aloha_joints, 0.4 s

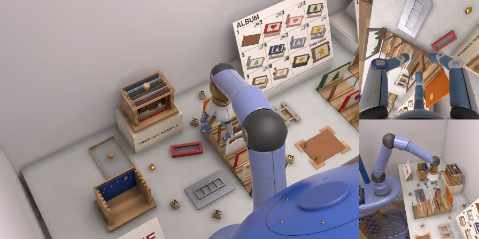R joints 16 19 -9 103 3 60 -19, 449 -175 207, -3 1 -100, 99 -13 -4, 48, tips 0 -32 147, 27 16 147, -28 16 146. Torso joints 530. Base. Camera -142 461 1424, 47 -37 -80, -63 -78 0
[0.286, 0.326, -0.163, 1.803, 0.056, 1.053, -0.335, 0.34, 0.000, -0.032, 0.147, 0.027, 0.016, 0.147, -0.028, 0.016, 0.146, 0.530, 0.000, 0.000, 0.000]

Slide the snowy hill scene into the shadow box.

[0.435, 0.378, -0.210, 1.755, 0.070, 1.050, -0.531, 0.34, 0.000, -0.032, 0.147, 0.028, 0.016, 0.147, -0.028, 0.016, 0.146, 0.530, 0.000, 0.000, 0.000]
